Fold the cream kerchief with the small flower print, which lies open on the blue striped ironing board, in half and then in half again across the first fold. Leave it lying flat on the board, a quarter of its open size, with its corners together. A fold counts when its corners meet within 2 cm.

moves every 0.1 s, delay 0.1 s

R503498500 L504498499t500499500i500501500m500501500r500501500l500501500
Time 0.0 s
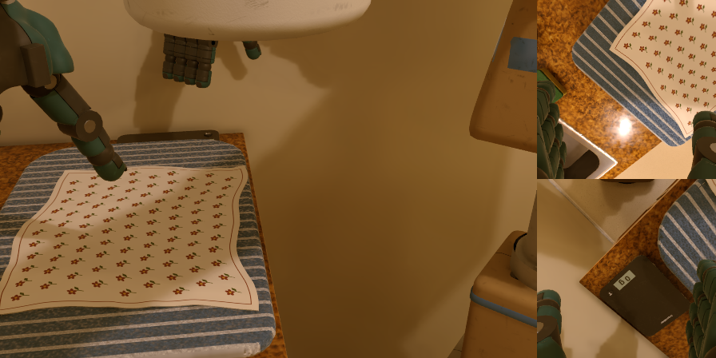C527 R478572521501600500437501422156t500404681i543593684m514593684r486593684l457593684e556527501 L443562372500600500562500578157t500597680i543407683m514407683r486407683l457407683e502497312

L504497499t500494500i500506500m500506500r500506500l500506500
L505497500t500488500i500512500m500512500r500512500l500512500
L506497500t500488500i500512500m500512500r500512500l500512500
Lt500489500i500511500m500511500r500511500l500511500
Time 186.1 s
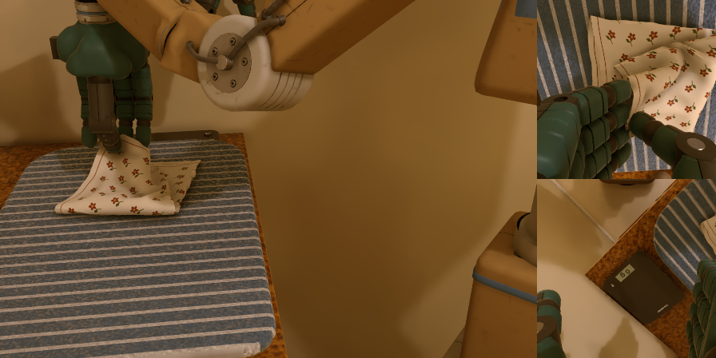C527 R478559521501600500437501422156t500404681i543593684m514593684r486593684l457593684e556514500 L439588463500600500502500400000t500516679i543495683m514495683r486495683l457495683e500540407

L503516504500500500500
L503513503
L502509502
L502505501
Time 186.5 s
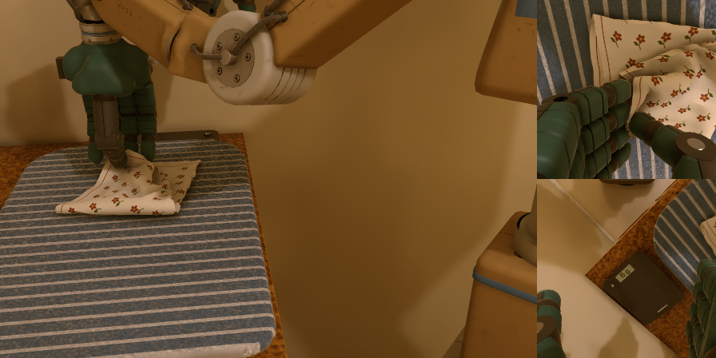C527 R478559521501600500437501422156t500404681i543593684m514593684r486593684l457593684e556514500 L439594464500600500502500400000t500516679i543495683m514495683r486495683l457495683e501540408

L502503501
L503501500
hold
hold
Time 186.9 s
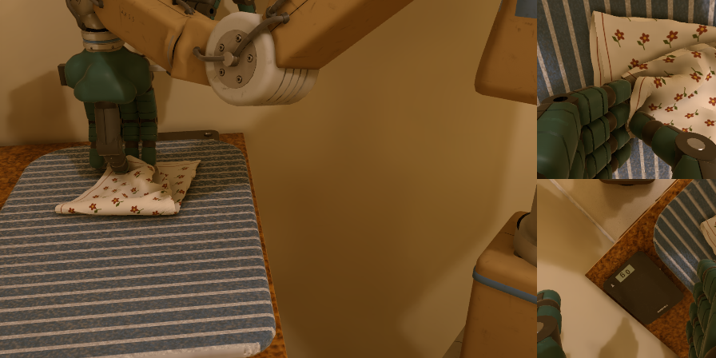C527 R478559521501600500437501422156t500404681i543593684m514593684r486593684l457593684e556514500 L439596464500600500502500400000t500516679i543495683m514495683r486495683l457495683e501541408

hold
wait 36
L502496501t500479491i500509496m500509496r500509496l500509496
L502495503t500490495i500499498m500499498r500499498l500499498
L502494504t500506500i500487500m500487500r500487500l500487500
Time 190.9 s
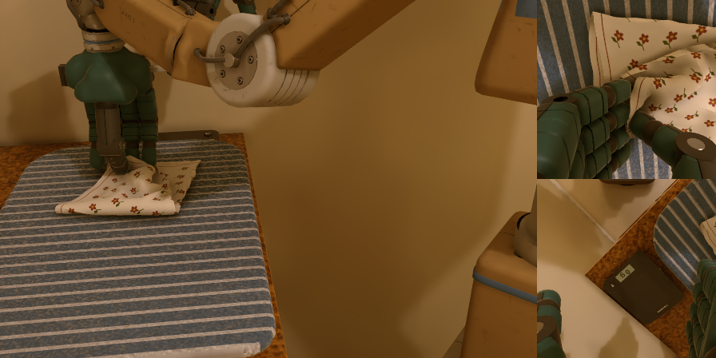C527 R478559521501600500437501422156t500404681i543593684m514593684r486593684l457593684e556514500 L439595465500600500502500400000t500516679i543494683m514494683r486494683l457494683e501541409

L502494504t500514501i500480500m500479500r500479500l500480500
L502495503t500517502i500481500m500479500r500479500l500481500
L502496503i500488500m500487500r500487500l500488500
L502497503t500507501
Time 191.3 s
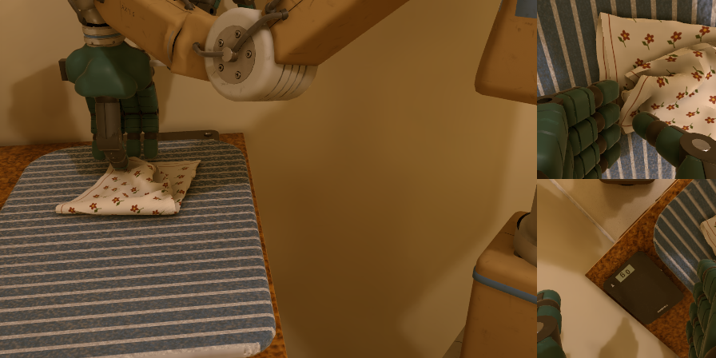C527 R478559521501600500437501422156t500404681i543593684m514593684r486593684l457593684e556514500 L439594466500600500502500400025t500526680i543476683m514476683r486476683l457476683e501540410

L502497504m500499500r500499500
L502496505
L502494505
L503487503500505500500
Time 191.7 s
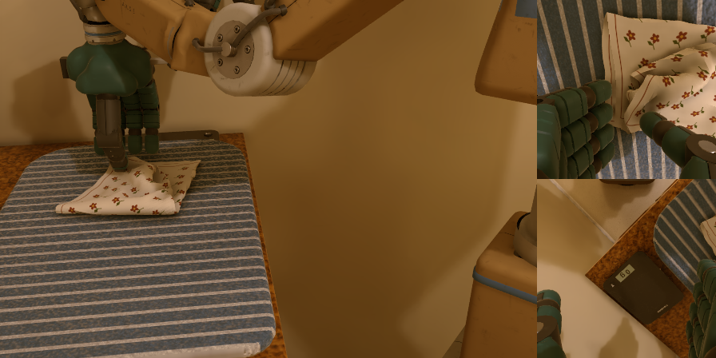C527 R478559521501600500437501422156t500404681i543593684m514593684r486593684l457593684e556514500 L439593468500600500502500400032t500530680i543473683m514473683r486473683l457473683e501538412

L505481501500511501500
L508479498500520502500
L512483495500528503500
L514489493500532505500
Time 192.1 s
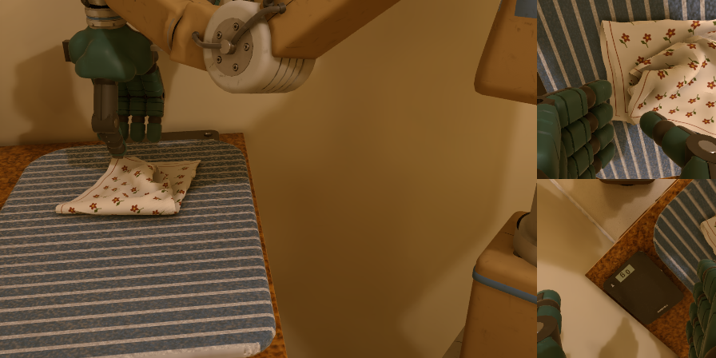C527 R478559521501600500437501422156t500404681i543593684m514593684r486593684l457593684e556514500 L441587468498600501480500402032t500530680i543473683m514473683r486473683l457473683e502540411

L515495492500534506500
L516498491500534506500
L516498491500534506500
L516498490500534507500
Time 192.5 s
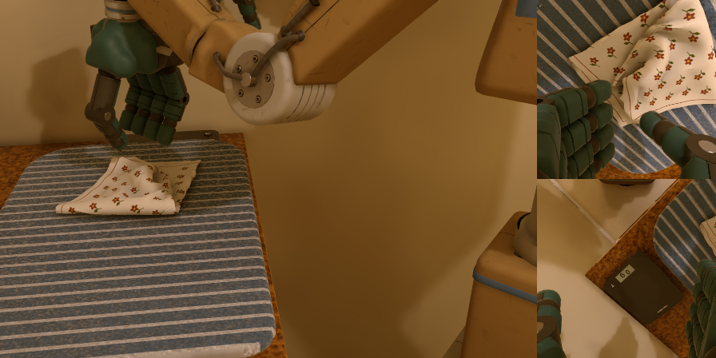C527 R478559521501600500437501422156t500404681i543593684m514593684r486593684l457593684e556514500 L447585465489599505430496429032t500530680i543473683m514473683r486473683l457473683e509549405

L515498490500534506500
L515498491500533506500
L513498493500529505500
L509499496500517503500
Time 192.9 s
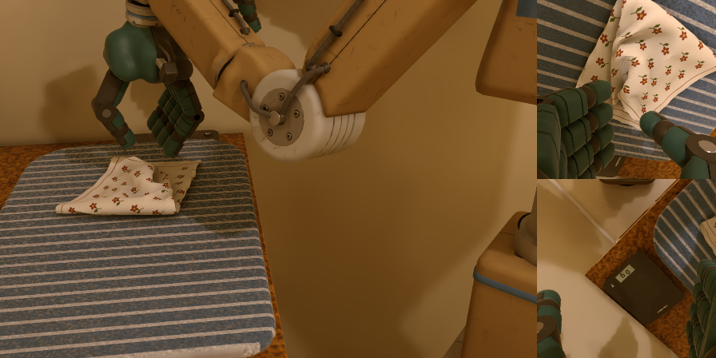C527 R478559521501600500437501422156t500404681i543593684m514593684r486593684l457593684e556514500 L452584461484598511407489465032t500530680i543473683m514473683r486473683l457473683e515556398

hold
hold
L502498500500500500500
L502498500
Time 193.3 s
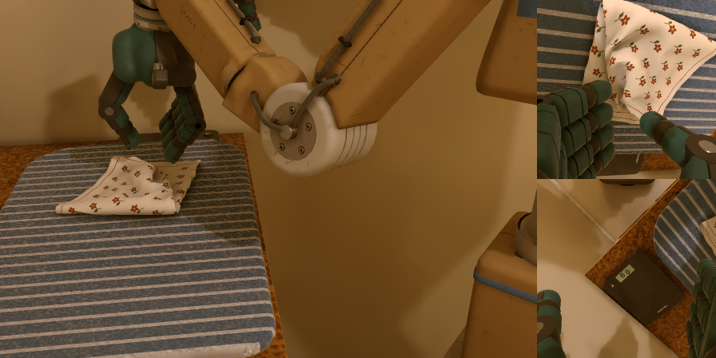C527 R478559521501600500437501422156t500404681i543593684m514593684r486593684l457593684e556513500 L453585461484598513404487474032t500530680i543473683m514473683r486473683l457473683e516556398

hold
L501499500500499499500
L497501501500493497500
L493503503501488494500
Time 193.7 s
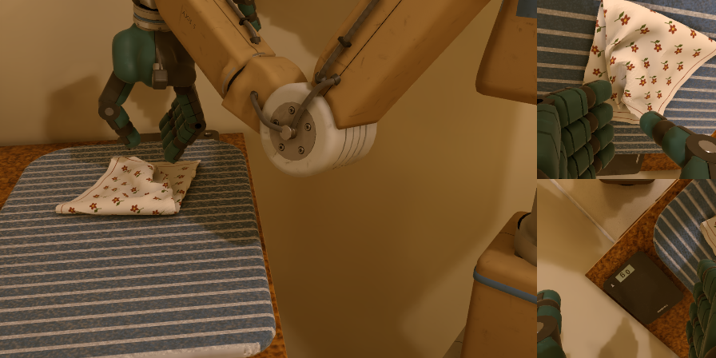C527 R478559521501600500437501422156t500404681i543593684m514593684r486593684l457593684e556514500 L453585461485598513404489473032t500530680i543473683m514473683r486473683l457473683e515555398

L491504505502486493500
L491504504501485493500
L491504504501485493500
L492504503502485493500
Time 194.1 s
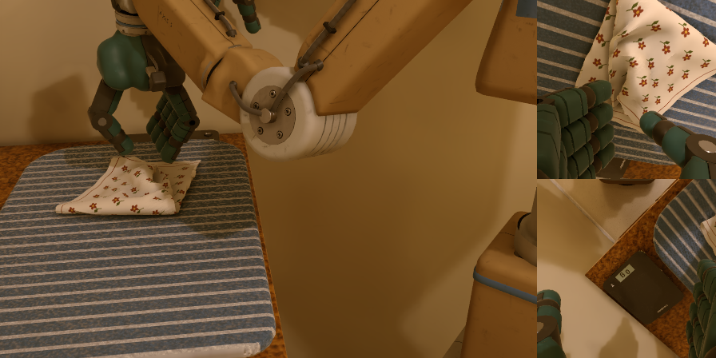C527 R478559521501600500437501422156t500404681i543593684m514593684r486593684l457593684e556514500 L449588462493599512412499452032t500530680i543473683m514473683r486473683l457473683e508550399

L492504503502486493500
L493506503502487494500
L495509502501492497500
L498513501
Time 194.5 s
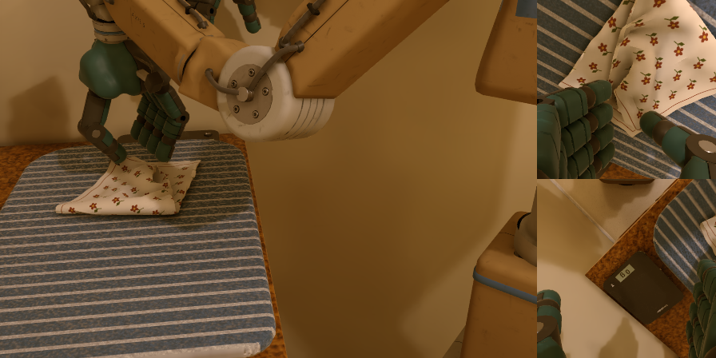C527 R478559521501600500437501422156t500404681i543593684m514593684r486593684l457593684e556514500 L444591464500599513424509435032t500530680i543473683m514473683r486473683l457473683e504547400

L500512500
L500510499
L499506499
L499503500
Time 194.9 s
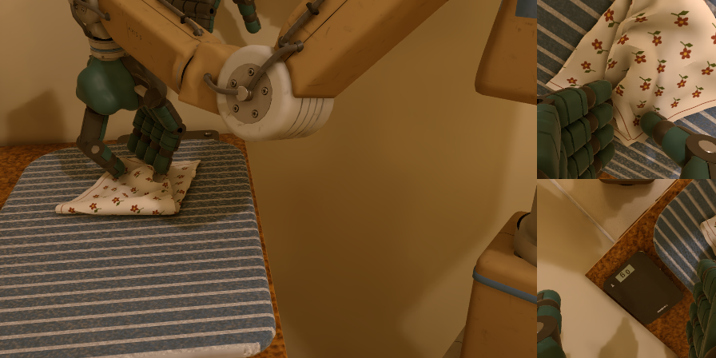C527 R478559521501600500437501422156t500404681i543593684m514593684r486593684l457593684e556514500 L443596464500599514424509435031t500530680i543473683m514473683r486473683l457473683e505547400

hold
hold
hold
L503502500499500501500t500503501
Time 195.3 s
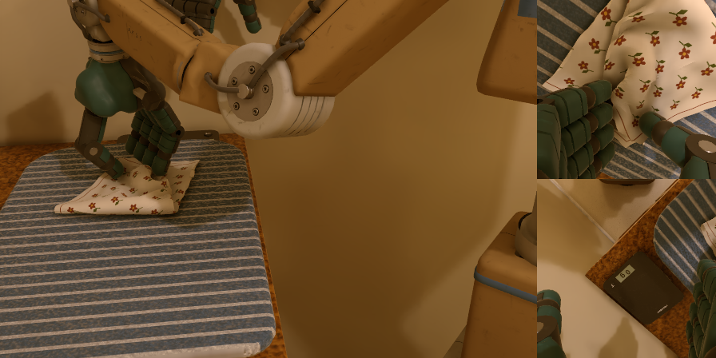C527 R478559521501600500437501422156t500404681i543593684m514593684r486593684l457593684e556513500 L443597464499599513424508435030t500529680i543473683m514473683r486473683l457473683e504547400

L504503500497500503500
hold
L503502500t500504501
L502502499500500500500
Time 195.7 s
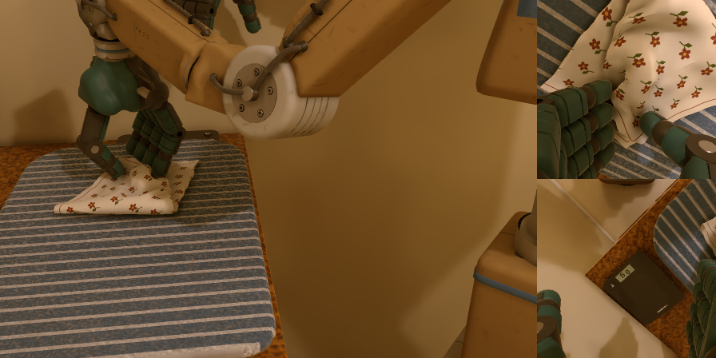C527 R478559521501600500437501422156t500404681i543593684m514593684r486593684l457593684e556513500 L443597464496599510424504435031t500529680i543473683m514473683r486473683l457473683e506548402

hold
Lt500507501i500496500m500496500r500496500l500496500
L504502499502502499500t500514501i500489501m500491501r500491501l500491501
L505502499503504499500t500521500i500481500m500486500r500486500l500486500
L505502498502505499500t500528499i500478500m500483500r500483500l500483500
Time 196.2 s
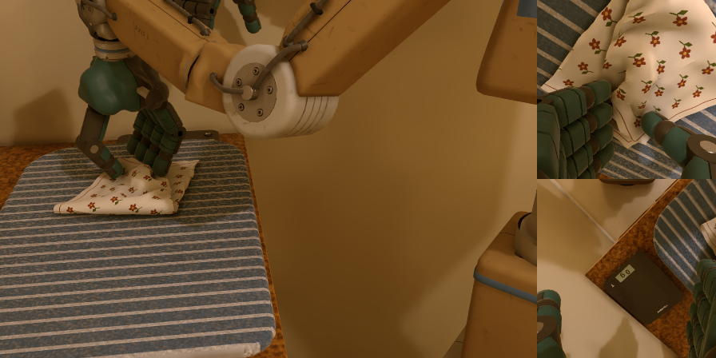C527 R478559521501600500437501422156t500404681i543593684m514593684r486593684l457593684e556513500 L443597464497599513422506437045t500536680i543466684m514466684r486466684l457466684e506548401

L505502498502505499500t500534498i500480500m500482500r500482500l500482500
L506503498501504500500t500533497m500486500r500486500l500486500
L506503498501504500500t500527497
L506502499501504499500
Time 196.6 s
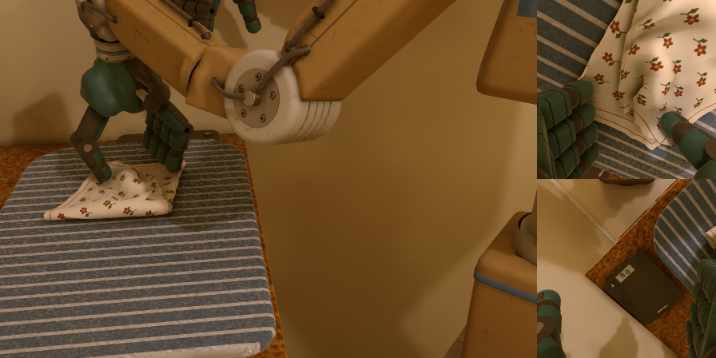C527 R478559521501600500437501422156t500404681i543593684m514593684r486593684l457593684e556513500 L445597464497599514419506442089t500563679i543448684m514448684r486448684l457448684e507549399

L506501499502504499500t500510499
L506500500501504499500t500493502i500502500m500502500r500502500l500502500
L506500500500503500500t500479503i500505500m500505500r500505500l500505500
L506500500500503499500t500468502i500509500m500509500r500509500l500509500
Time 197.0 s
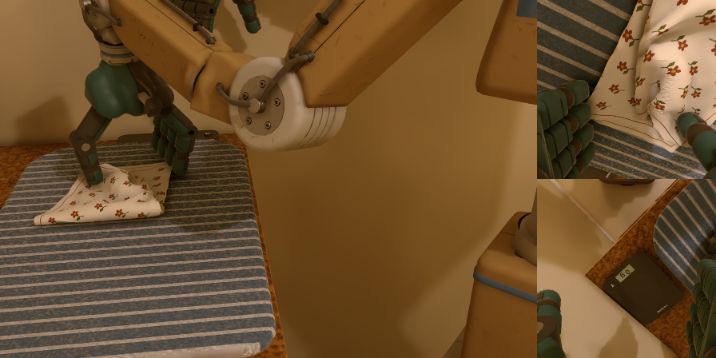C527 R478559521501600500437501422156t500404681i543593684m514593684r486593684l457593684e556513500 L446597464497599515415506447100t500573678i543447684m514447684r486447684l457447684e508550399

L507501500500503499500t500466499i500510499m500510499r500510499l500510499
L508501500501503499500t500475499i500509499m500509499r500509499l500509499
L508501500501503499500t500485499i500509499m500509499r500509499l500509499
L507497500500503499500t500494500i500508500m500508500r500508500l500508500
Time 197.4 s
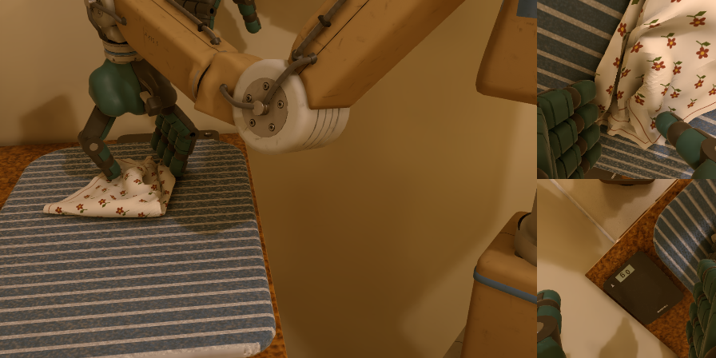C527 R478559521501600500437501422156t500404681i543593684m514593684r486593684l457593684e556514500 L447597464497599515413505450061t500543679i543457683m514457683r486457683l457457683e509551399

L506493500500503499500t500498501i500507500m500507500r500507500l500507500
L505487501500503499500t500500501
L505483500500503500500i500503500m500503500r500503500l500503500
L506481500t500501501i500502501m500502501r500502501l500502501
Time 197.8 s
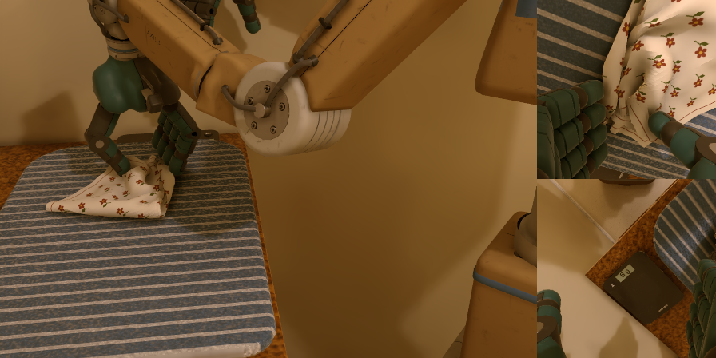C527 R478559521501600500437501422156t500404681i543593684m514593684r486593684l457593684e556514500 L449594465498599515411506454050t500540679i543465683m514465683r486465683l457465683e509551399

L506483500500502500500t500503501i500495501m500495501r500495501l500495501
L504489501t500508501i500489501m500489501r500489501l500489501
L502495500t500513500i500484500m500484500r500484500l500484500
Lt500515500i500484500m500484500r500484500l500484500
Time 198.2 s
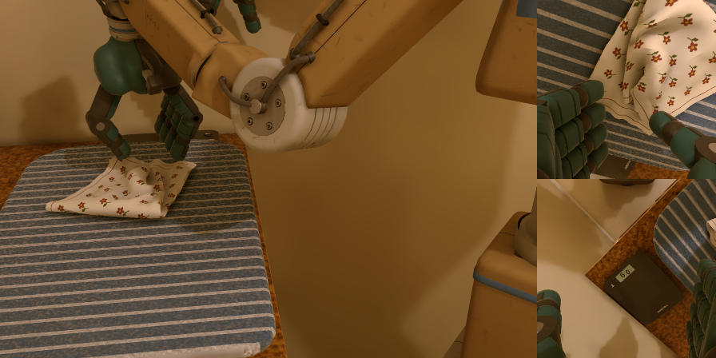C527 R478559521501600500437501422156t500404681i543593684m514593684r486593684l457593684e556514500 L450589465498599515410505456059t500544680i543459684m514459684r486459684l457459684e508550399

hold
hold
hold
L502495498499481500500t500496500i500503500m500503500r500503500l500503500
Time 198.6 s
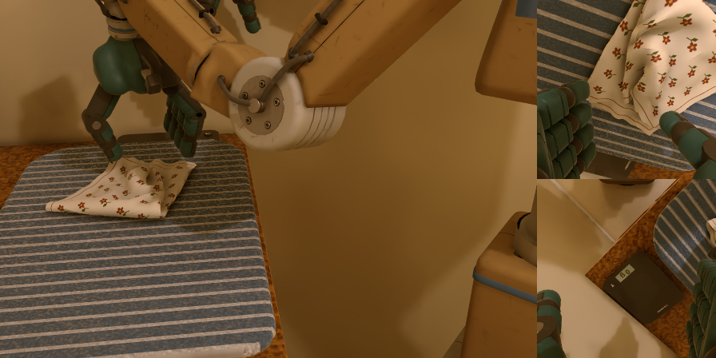C527 R478559521501600500437501422156t500404681i543593684m514593684r486593684l457593684e556514500 L450589465499599515410505456084t500556680i543446684m514446684r486446684l457446684e508550399

L501493495499462500500t500490500i500509500m500509500r500509500l500509500
L501492494499455501500t500488500i500512500m500512500r500512500l500512500
L501493493499455500500t500488500i500512500m500512500r500512500l500512500
L500493494501456499500t500488500i500512500m500512500r500512500l500512500
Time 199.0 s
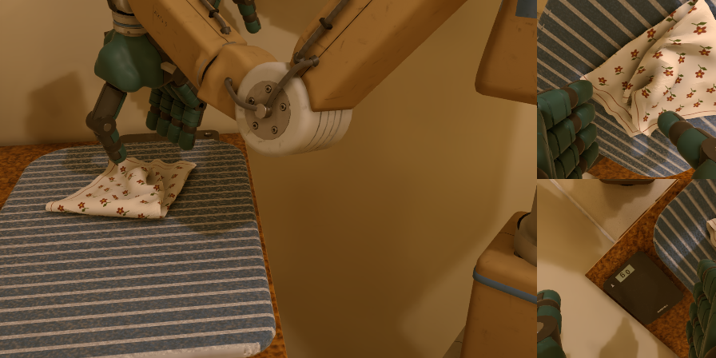C527 R478559521501600500437501422156t500404681i543593684m514593684r486593684l457593684e556514500 L450586463491599511445504417068t500549680i543455684m514455684r486455684l457455684e510552400

L500495494504456498500t500488500i500512500m500512500r500512500l500512500
L500496494506456497500t500488500i500513500m500513500r500513500l500513500
L500498493506456497500t500492500i500501500m500501500r500501500l500501500
L500498493506456497500t500493498i500503499m500503499r500503499l500503499
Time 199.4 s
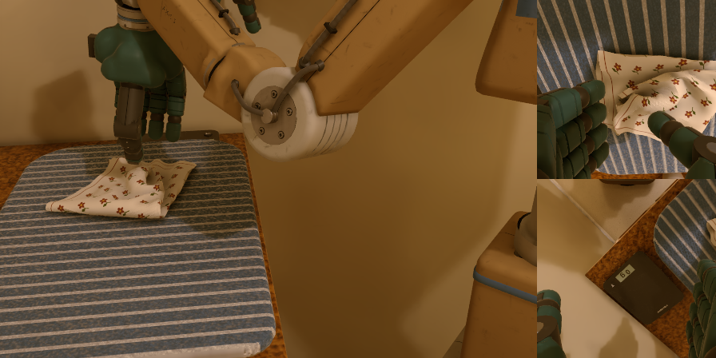C527 R478559521501600500437501422156t500404681i543593684m514593684r486593684l457593684e556514500 L449585460487599510509511401043t500537680i543469684m514469684r486469684l457469684e511553398

L500498494505456496500t500498500i500503500m500503500r500503500l500503500
L500498495505456495500t500498500i500502500m500502500r500502500l500502500
L500499495504456495500t500491498i500504499m500504499r500504499l500504499
L500500494503456494500t500499501i500502500m500502500r500502500l500502500
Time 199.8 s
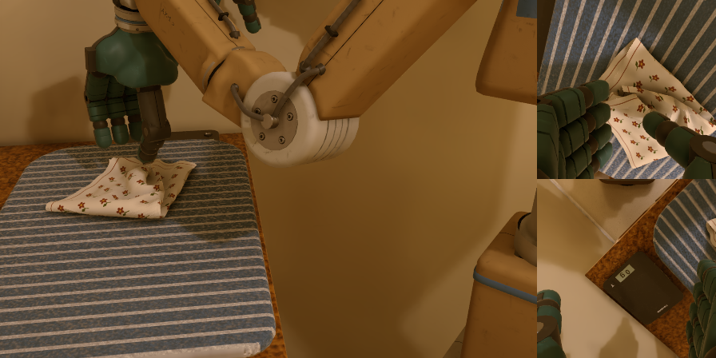C527 R478559521501600500437501422156t500404681i543593684m514593684r486593684l457593684e556514500 L448585457487599509575516436037t500533680i543471683m514471683r486471683l457471683e510553396

L500500494502456493500t500498500
L500501494501456493500t500491498i500505499m500505499r500505499l500505499
L499502495499456493500t500499500i500501500m500501500r500501500l500501500
L499502495498456492500t500492498i500503499m500503499r500503499l500503499
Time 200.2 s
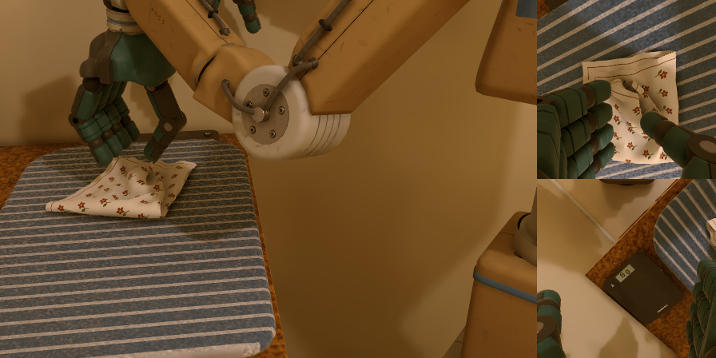C527 R478559521501600500437501422156t500404681i543593684m514593684r486593684l457593684e556514500 L447587455492600504599508488029t500528679i543474683m514474683r486474683l457474683e507550397

L499501495498459492500t500503502i500499501m500499501r500499501l500499501
L500501496499475495500
hold
L503498499500499500500t500502500
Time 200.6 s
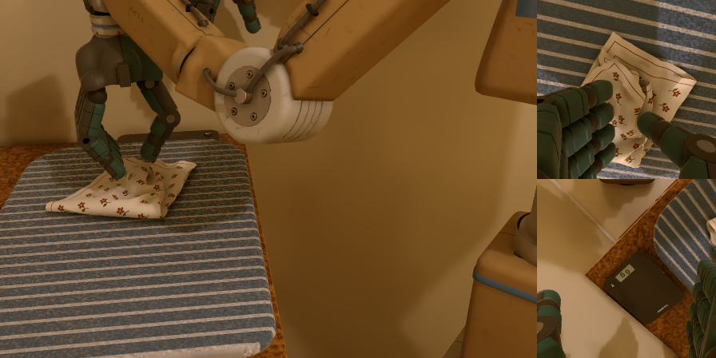C527 R478559521501600500437501422156t500404681i543593684m514593684r486593684l457593684e556514500 L446588453501600500594499535029t500528680i543473684m514473684r486473684l457473684e504547398

Lt500501500
hold
hold
L503502498499500502500t500503500i500498500m500498500r500498500l500498500
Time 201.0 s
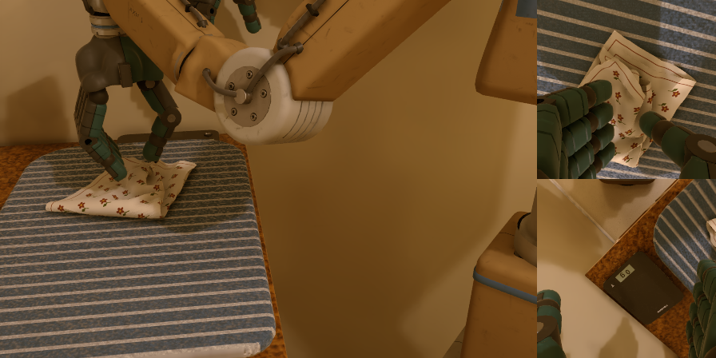C527 R478559521501600500437501422156t500404681i543593684m514593684r486593684l457593684e556514500 L447588453501600500594499535031t500529680i543473684m514473684r486473684l457473684e504548398

L505506497499500504500
L506508498
L505508500
L502508500
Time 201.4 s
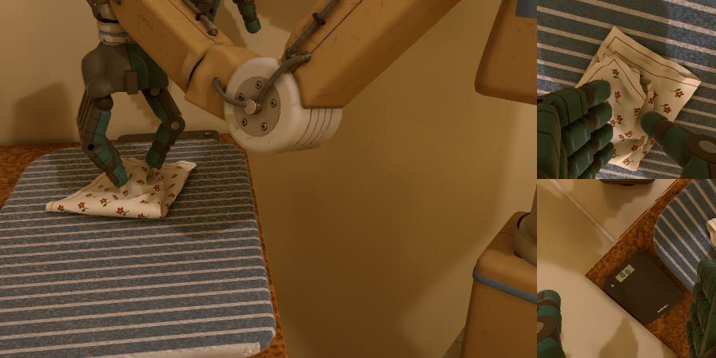C527 R478559521501600500437501422156t500404681i543593684m514593684r486593684l457593684e556514500 L448591452498600499594503535035t500532680i543471684m514471684r486471684l457471684e508551397

L498508498
L495507497500500499500
L495505497501500498500
L497504499501500497500
